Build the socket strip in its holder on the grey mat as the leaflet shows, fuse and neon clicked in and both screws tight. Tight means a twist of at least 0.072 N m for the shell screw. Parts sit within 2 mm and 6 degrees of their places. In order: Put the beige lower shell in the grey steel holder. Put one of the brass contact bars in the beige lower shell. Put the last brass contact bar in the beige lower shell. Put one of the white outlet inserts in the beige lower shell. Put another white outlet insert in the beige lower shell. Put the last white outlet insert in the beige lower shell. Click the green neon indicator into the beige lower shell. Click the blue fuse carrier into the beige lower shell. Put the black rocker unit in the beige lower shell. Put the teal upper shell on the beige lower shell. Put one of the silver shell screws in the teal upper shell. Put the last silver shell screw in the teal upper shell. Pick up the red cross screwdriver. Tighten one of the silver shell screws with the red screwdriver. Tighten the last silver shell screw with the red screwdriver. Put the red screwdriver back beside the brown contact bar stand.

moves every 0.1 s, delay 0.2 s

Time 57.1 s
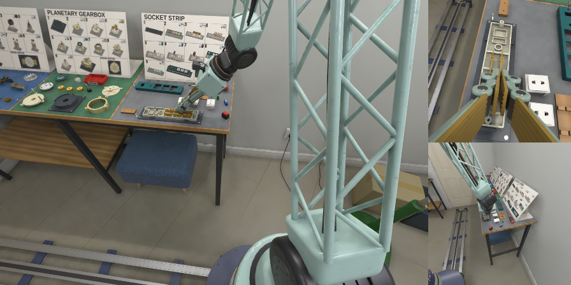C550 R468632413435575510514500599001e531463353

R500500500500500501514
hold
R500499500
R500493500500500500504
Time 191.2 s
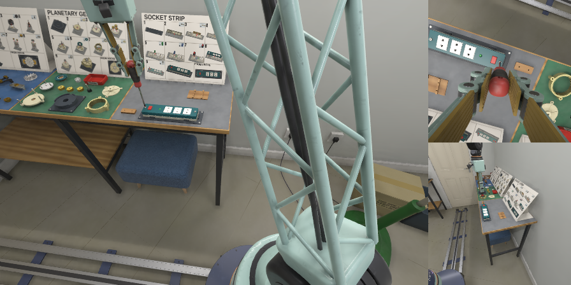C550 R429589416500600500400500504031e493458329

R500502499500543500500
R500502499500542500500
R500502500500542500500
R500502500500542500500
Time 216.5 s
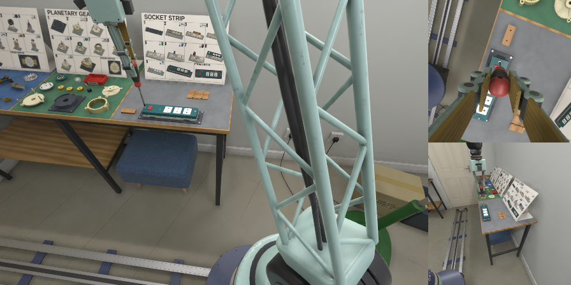C550 R428589416500600500486500599031e493458329

R501500500500458500500
R501500500500457500500
R500500500500457500500
R500499501500458499500
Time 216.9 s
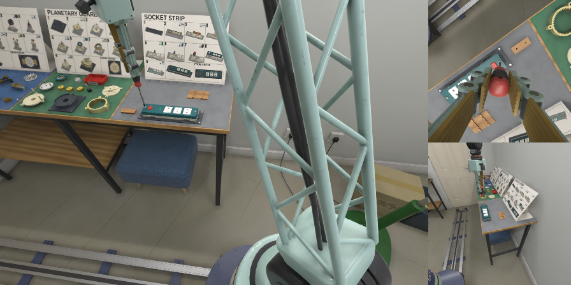C550 R429589416499600500431500573031e493457329

R500499501500457499500
R500500500500457500500
R500500500500457500500
R500500501500458500500
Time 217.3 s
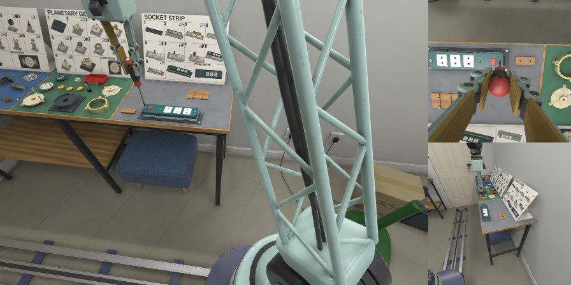C550 R429588416500600500402500518031e493458329

R500500501500458500500
R500500501500457500500
R500499500500457500500
R500499500500457500500
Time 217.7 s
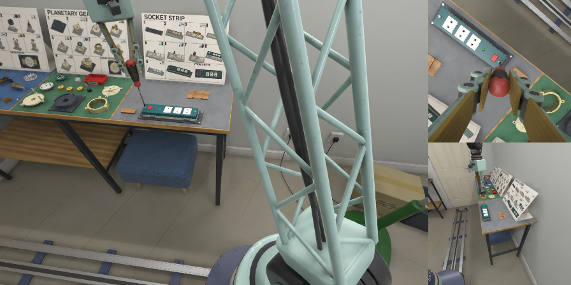C550 R429589416500600500410500457031e493458329

R500500500500458500500
R500500501500458500500
R500500501500457500500
R499499500500457500500
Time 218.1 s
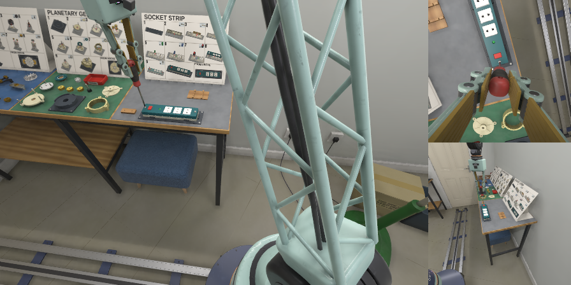C550 R429589417500600500452500412031e493458329

R499500500500457501500
R499500500500458500500
R500500500500458500500
R500499500500457500500
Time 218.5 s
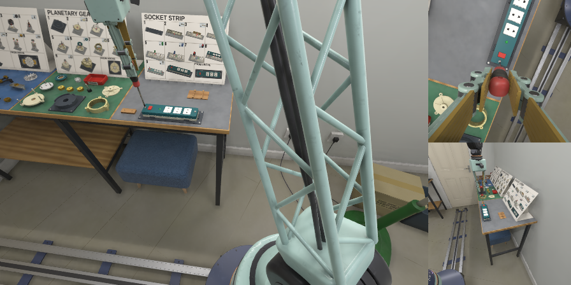C550 R428589417500600500513500401031e493458330

R500499500501457501500
R499500500500460501500
R500500499500475500500
hold
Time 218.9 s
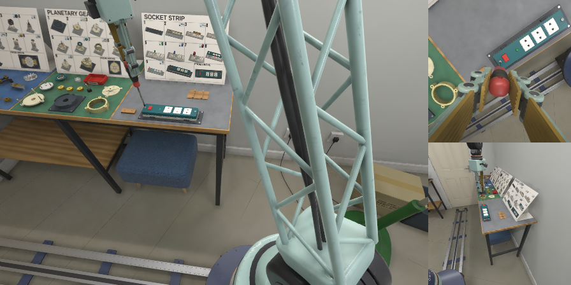C550 R428588417500600500569500427031e493458329

R500499500500499500500
hold
R500500500
hold
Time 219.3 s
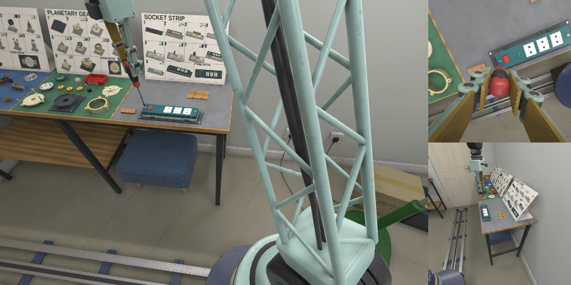C550 R428588417500600500579500439031e493458329

R500500500500499500500
R500502500
R500505500
R500506500500504500500
R500504500500512500500
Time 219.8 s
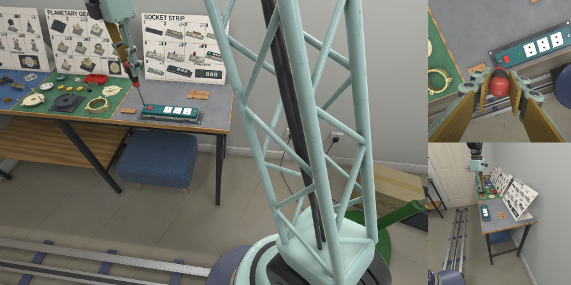C550 R428589417500600500579500439031e493458329

R500502500500523500500
R501502500500533500500
R501502500500540500500
R501502500501543500500
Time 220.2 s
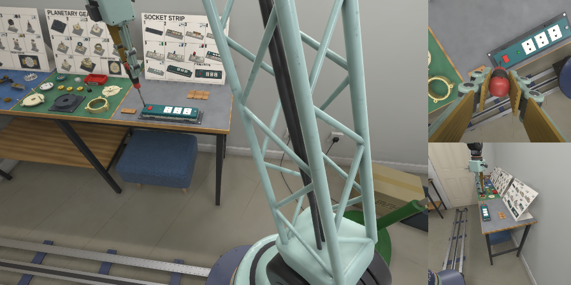C550 R428590417500600500568500427031e492458330

R500502500500543500500
R500502500500543500500
R501502500500543500500
R501502499500543500500
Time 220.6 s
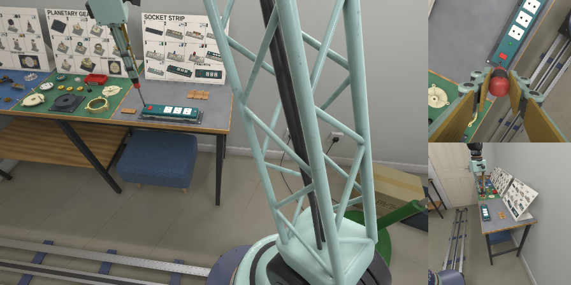C550 R428590417500600500515500401031e493458330

R501502500500543500500
R500502500500544500500
R500502500500543500500
R500502499500543500500
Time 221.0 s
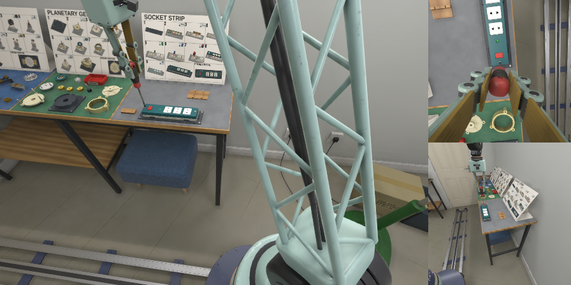C550 R429590417500600500454500411031e493458330

R500502499500543500500
R500502499500543500500
R500502500500543500500
R500502500500543500500
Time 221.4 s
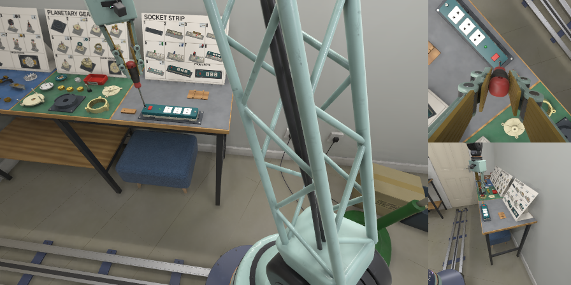C550 R429590416500600500411500455031e493458330

R500502500500543500500
R500502499500543500500
R500503499500543500500
R500503499500543500500
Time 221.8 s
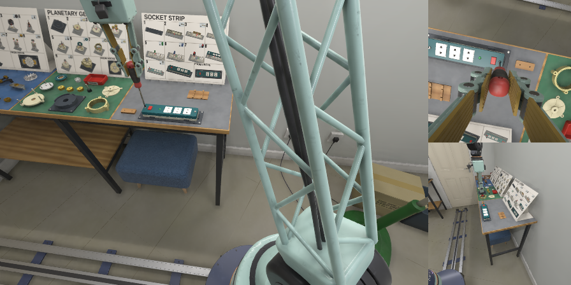C550 R429590416500600500401500516031e493458330

R500503500500543500500
R500503500500544501500
R500503500500543500500
R499503500500543500500
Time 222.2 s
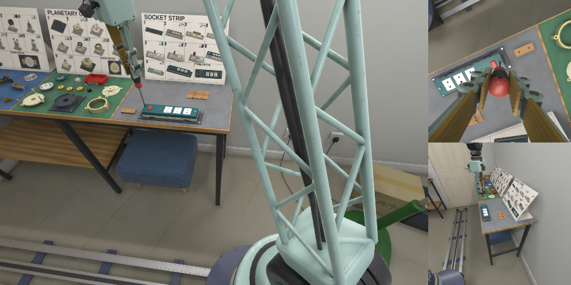C550 R428590416500600500429500570031e493458330

R499503500500543500500
R500503500500544501500
R500503500500544501500
R499503500500544500500
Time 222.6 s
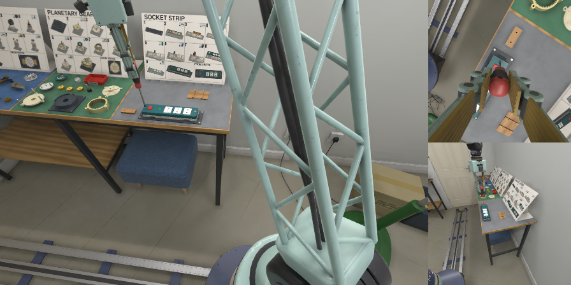C550 R428590416501600500483500599031e492458330

R499503500500534500500
R500503499501518500500
R500503500500506501500
R500503500
